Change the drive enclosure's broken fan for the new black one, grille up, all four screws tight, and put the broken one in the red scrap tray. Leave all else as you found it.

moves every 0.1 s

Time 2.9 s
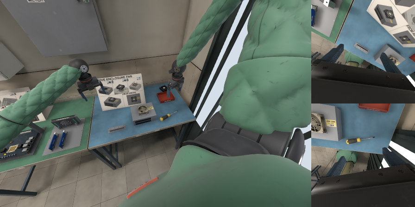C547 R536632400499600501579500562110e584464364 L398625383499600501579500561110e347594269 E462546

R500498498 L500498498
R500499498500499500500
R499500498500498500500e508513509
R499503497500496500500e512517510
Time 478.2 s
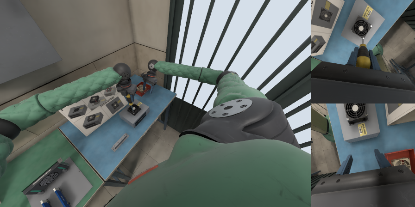C551 R484657412474590465419499558066e612600378 L460633366501600501598499482029e360586288 E462550

L499499499500446500500
L499499498500446500500e506517500
L499498498500447500500
L498498498500447500500
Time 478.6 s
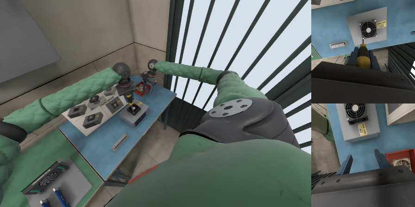C551 R484656412474590465419499558066e612600378 L459632366500600501581499558029e361593286 E462550

L499499498500448500500e507515500
L500499498500459501500e501496503
L500498498500469500500e499489504
L500497497501483500500
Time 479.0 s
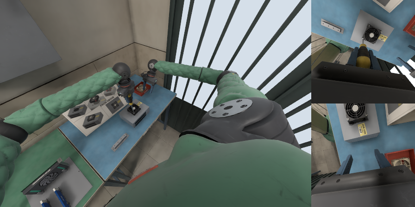C551 R484656412474590465419499558066e612600378 L458632366499600501539500592029e361593286 E462550

hold
hold
L499498499500500500500
L500499499
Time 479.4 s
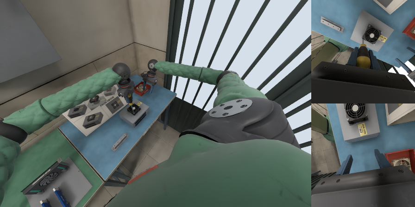C551 R484656412474590465419499558066e612600378 L458632365499600501537499593029e361593286 E462550

L500500499
L500502498
L500503498
L500504498
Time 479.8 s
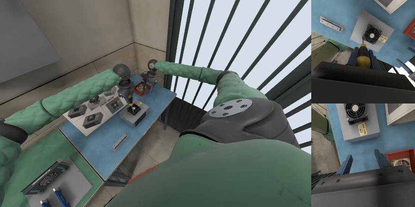C551 R484656412474590465419499558066e612600378 L458634365499600501537499593029e361594286 E462550

L500504499
hold
hold
L499502499500502500500
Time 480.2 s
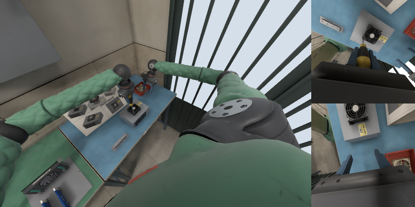C550 R484656412474590465419499558066e612600379 L458634366499600501538499593029e361594286 E462550

L499502499500510500500
L500502499500520500500
L500502498501529500500
L500501498501535500500
